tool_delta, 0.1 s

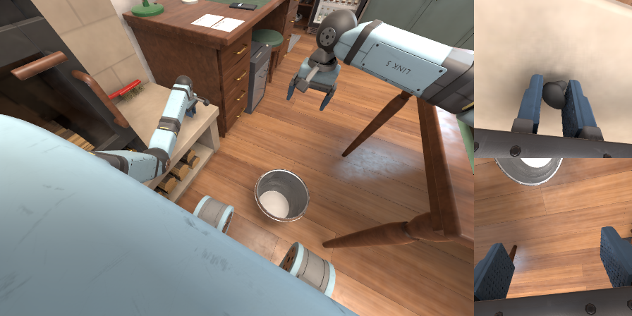R 219 317 426, 0 100 0, -88 0 47, 94. L -257 606 693, -7 100 3, -39 0 -92, 24. Camera 1061, 0 84 54, 100 0 0

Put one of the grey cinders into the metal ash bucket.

L505499486500500500490
